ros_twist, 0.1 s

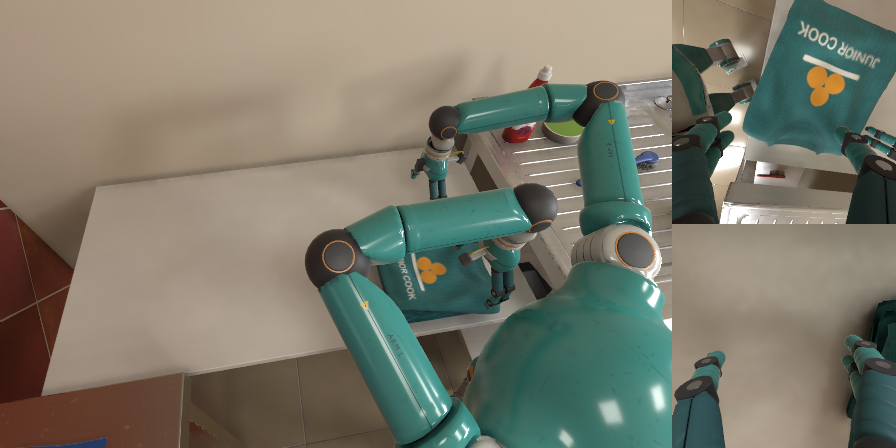R 498 -288 65, 0 0 -100, -87 49 0, 126, tips 0 -75 146, 12 74 146, -12 73 146. L 262 -106 163, 10 -5 -99, 91 -39 11, 113, tips 0 66 145, 12 -65 147, -12 -64 147. Base. Camera 191 372 842, 42 -43 -80, -72 -70 0

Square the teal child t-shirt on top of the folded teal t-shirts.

right_twist: {linear: {x: -0.011, y: 0.001, z: -0.015}, angular: {x: 0.00, y: 0.00, z: 0.00}}
right_gripper: {position: 0.126}
right_thumb: {thumb_x: 0.000, thumb_y: 0.000, thumb_z: 0.000}
right_index: {index_x: 0.000, index_y: 0.000, index_z: 0.000}
right_middle: {middle_x: 0.000, middle_y: 0.000, middle_z: 0.000}
left_twist: {linear: {x: -0.035, y: -0.051, z: -0.033}, angular: {x: 0.03, y: -0.06, z: -0.40}}
left_gripper: {position: 0.124}
left_thumb: {thumb_x: 0.000, thumb_y: 0.055, thumb_z: 0.000}
left_index: {index_x: 0.000, index_y: -0.058, index_z: 0.000}
left_middle: {middle_x: 0.000, middle_y: -0.052, middle_z: 0.000}
cmd_vel: {linear: {x: 0.000, y: 0.000}, angular: {z: 0.00}}
